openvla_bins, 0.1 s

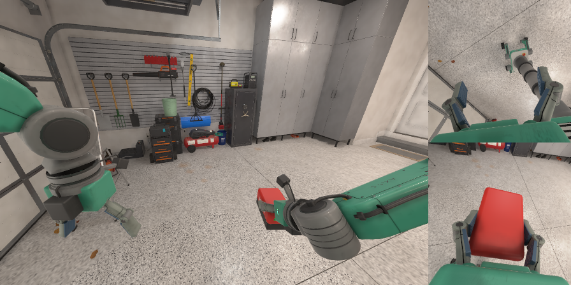R 198 203 469, -1 24 97, 100 0 1, 77. L -228 184 291, 0 93 38, 100 0 0, 116. Base. Head 0 22. Camera 632, 0 -93 -38

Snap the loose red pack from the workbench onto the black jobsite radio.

128 128 128 128 128 128 149 128 128 128 128 128 128 255 150 120 128 128 128
